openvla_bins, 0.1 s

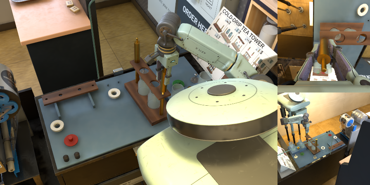R 100 -57 1194, 1 67 75, -48 -65 59, 24. Base. Camera 1111, 0 -67 -74

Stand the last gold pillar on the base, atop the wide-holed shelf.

128 129 130 128 128 128 33 128 128 128
